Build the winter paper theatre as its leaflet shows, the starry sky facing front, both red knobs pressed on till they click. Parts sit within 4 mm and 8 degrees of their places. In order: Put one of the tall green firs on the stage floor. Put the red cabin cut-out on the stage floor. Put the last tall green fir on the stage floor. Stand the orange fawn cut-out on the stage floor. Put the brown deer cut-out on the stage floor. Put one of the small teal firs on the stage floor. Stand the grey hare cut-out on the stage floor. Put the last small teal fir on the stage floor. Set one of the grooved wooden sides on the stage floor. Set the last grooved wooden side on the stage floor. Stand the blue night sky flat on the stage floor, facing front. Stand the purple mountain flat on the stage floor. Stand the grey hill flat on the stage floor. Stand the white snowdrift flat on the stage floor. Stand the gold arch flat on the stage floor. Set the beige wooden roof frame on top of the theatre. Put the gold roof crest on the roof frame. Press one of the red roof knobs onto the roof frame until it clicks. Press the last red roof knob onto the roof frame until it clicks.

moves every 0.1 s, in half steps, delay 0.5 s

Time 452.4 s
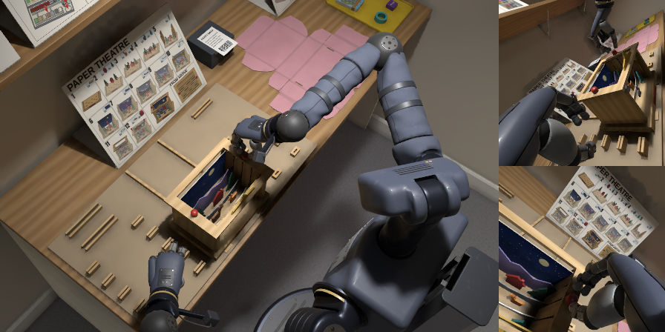C558 R520791437500600502419499559015t515531624i523562625m506561625r490540566l479540559e600734475 L480793358501590544497544410031t515477624i524430625m506431625r490460566l479461560e505761241

Rt500506498i500498499m500497499
R500500500t500499501i500500501m500501501
R500506500t500498501
R500510500
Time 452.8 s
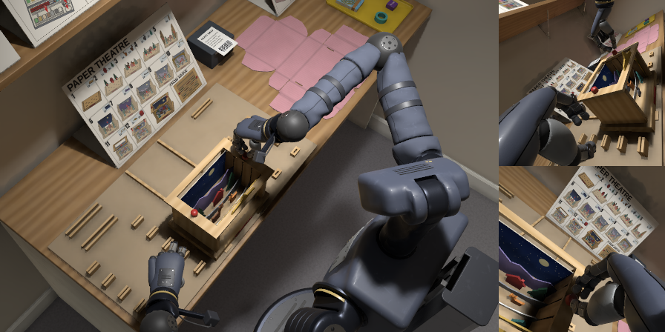C558 R520791437500600502419499559005t515536624i523557625m506556625r490540566l479540559e600734475 L480793358501590544497544410031t515477624i524430625m506431625r490460566l479461560e505761241

R500510500
R500508500
R500506500
hold
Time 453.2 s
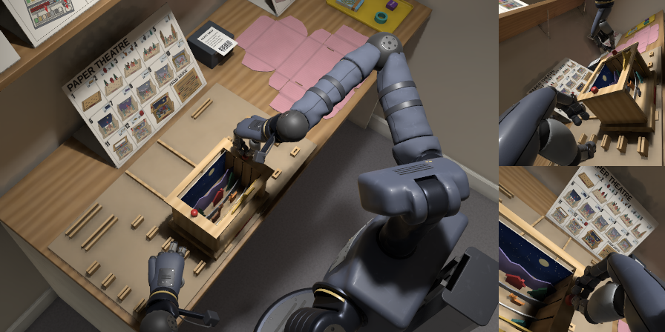C558 R520791437500600502419499559000t515540624i524556625m506555625r490540566l479540559e600734475 L480793358501590544497544410031t515477624i524430625m506431625r490460566l479461560e505761241

R500494500
R500484500e504482495
R500484500e503488497
Re501494498
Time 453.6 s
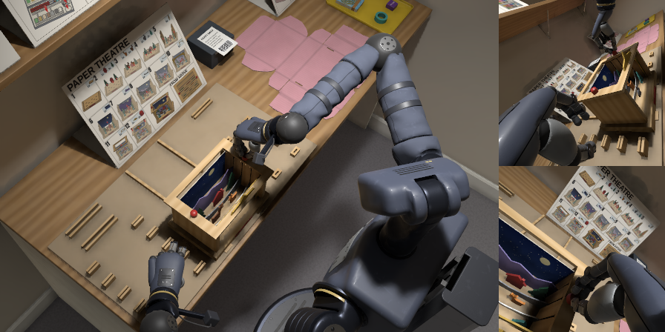C558 R520793437499600502419498559003t515538624i524556626m506556626r490540566l479540559e600735476 L480793358501590544497544410031t515477624i524430625m506431625r490460566l479461560e505761241

hold
hold
R505484504502492504500
R513472506501484508500
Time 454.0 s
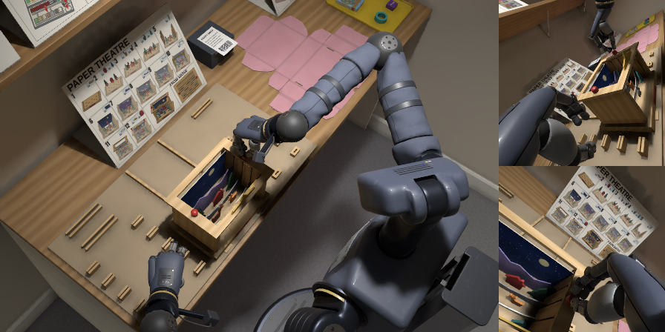C558 R519791437500600502419499559003t515538625i524556626m506556626r490540566l479540559e600733475 L480793358501590544498544410031t515477624i524430625m506431625r490460566l479461560e505761241

R528476513501476511500
R539486519501470514500t500496500i500504500m500503500
R545494524503468515500t500488500i500512500m500512500
R546500526503468515500t500487500i500513500m500513500
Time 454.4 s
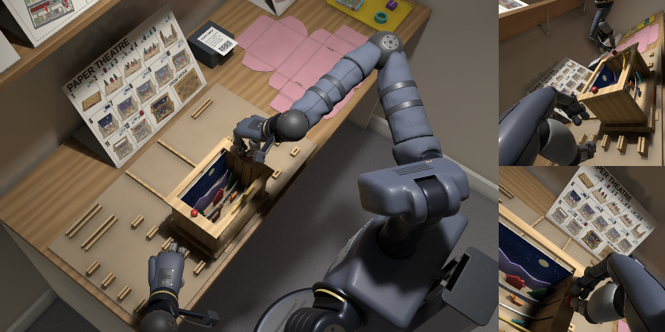C558 R520790437499600502419498559003t515538625i524556626m506556626r490540566l479540559e600732475 L480793358501590544497544410031t515477624i524430625m506431625r490460566l479461560e505761241

R545502524500468516500
R545504524500468516500
R548506524501468514500
R548508524501466514500
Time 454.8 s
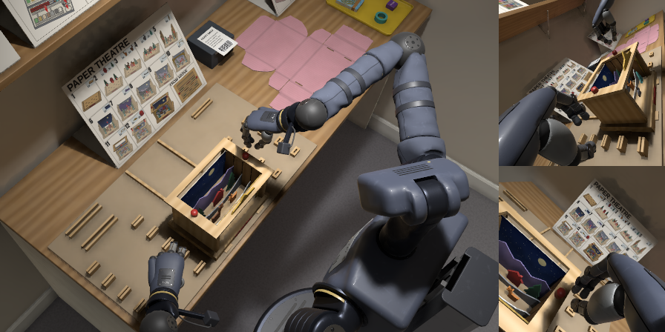C558 R527786441488599502409488539012t515533625i523560626m506561626r490540566l479540559e621737479 L480793358501590544497544410031t515477624i524430625m506431625r490460566l479461560e505761241

R545510524503466515500
R544512526503468515500
R542516525501468514500
R540518523501468514500
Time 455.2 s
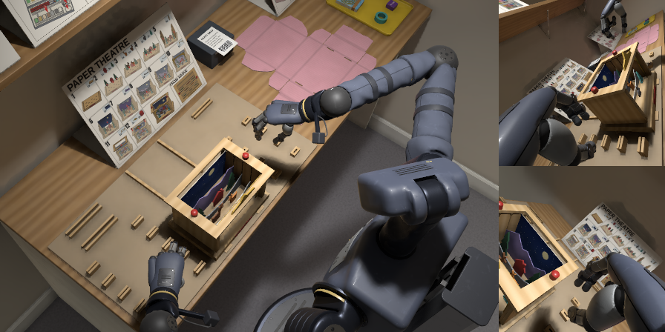C558 R535786446477597499404478518030t515524625i523569626m506570626r490540566l479540559e640745478 L480793358501590544497544410031t515477624i524430625m506431625r490460566l479461560e505761241

R535522521503466515500
R526524516503468515500
R514516509501480511500
hold
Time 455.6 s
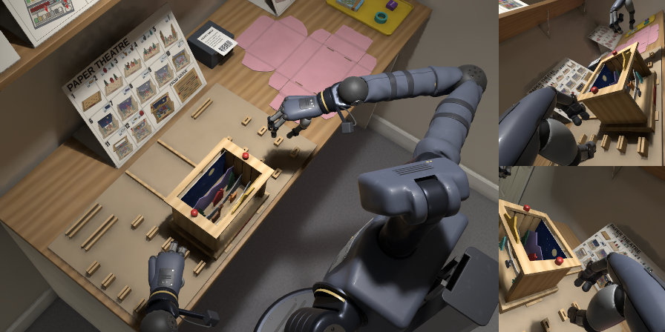C558 R545788451467594494406467494031t515524625i523569626m506570626r490540566l479540559e660753470 L480793358501590544497544410031t515477624i524430625m506431625r490460566l479461560e505761241

hold
R500500497
hold
hold
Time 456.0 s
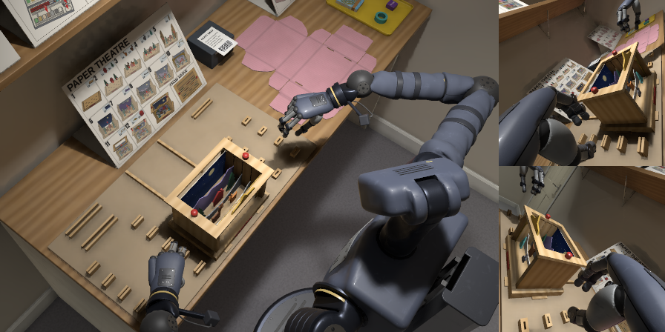C558 R551793455459590487414457473031t515524625i523569626m506570626r490540566l479540559e670757464 L480793358501590544497544410031t515477624i524430625m506431625r490460566l479461560e505761241

hold
R500500497
hold
hold
hold
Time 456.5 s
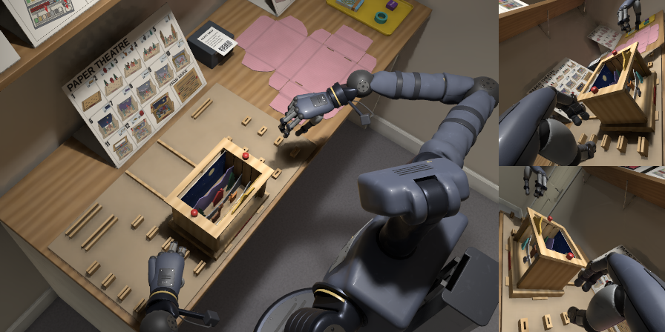C558 R552793455458590486415456472031t515524625i523569626m506570626r490540566l479540559e670757464 L480793358501590544497544410031t515477624i524430625m506431625r490460566l479461560e504761241

hold
hold
hold
hold
hold
